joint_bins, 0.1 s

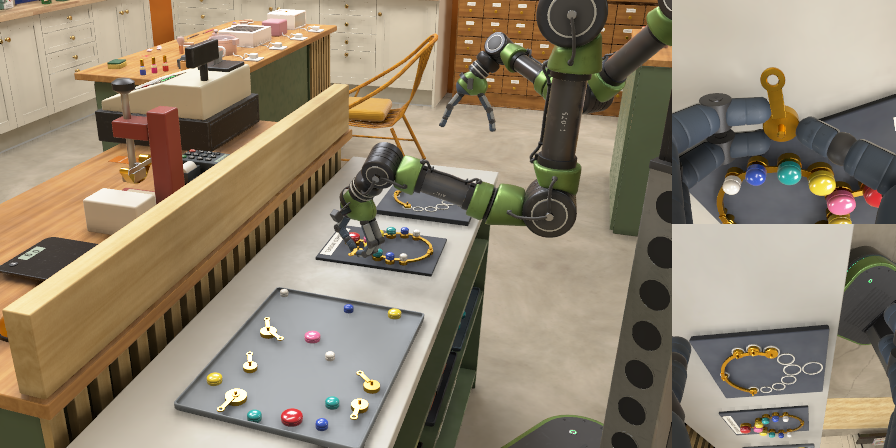R joints 9 37 69 36 -83 146, 700 -230 993, -14 22 -97, -84 -54 0, 126, tips 0 -75 146, 12 74 147, -12 74 147. L joints 36 -7 112 19 -71 149, 421 425 877, -2 0 -100, 99 10 -2, 15, tips 0 16 130, 12 -16 131, -12 -15 131. Torso joints 683. Base. Camera -711 1380 1608, 72 -57 -41, -62 -79 0

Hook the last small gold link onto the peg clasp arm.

128 128 128 128 128 128 255 128 128 128 128 128 128 128 128 128 121 129 127 130 127 124 0 128 128 128 128 128 128 128 128 128 128 128 128 128
